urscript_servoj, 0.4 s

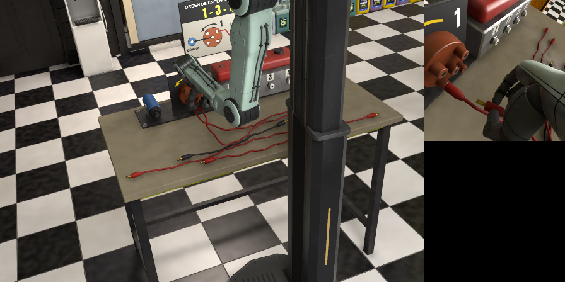R joints 70 6 98 -23 -95 96, 185 -479 100, 31 -13 -94, -93 -27 -26, 3, tips 23 39 128, 25 69 131, 8 54 76, -13 51 68. Torso joints 845. Base. Camera 458 1224 1074, -15 -82 -55, -97 24 -9
servoj([1.2220, 0.1109, 1.7037, -0.3982, -1.6507, 1.6705])
rq_move(249)
set_thumb([0.023, 0.039, 0.128])
set_index([0.025, 0.069, 0.131])
set_middle([0.008, 0.054, 0.076])
set_ring([-0.013, 0.051, 0.068])
set_torso([0.845])
set_base([0.000, 0.000, 0.0000])

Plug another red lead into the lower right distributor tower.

servoj([1.3054, 0.2269, 1.5241, -0.3886, -1.6524, 1.7592])
rq_move(255)
set_thumb([0.023, 0.047, 0.125])
set_index([0.026, 0.061, 0.126])
set_ring([-0.013, 0.050, 0.068])
set_base([0.000, 0.000, -0.0006])
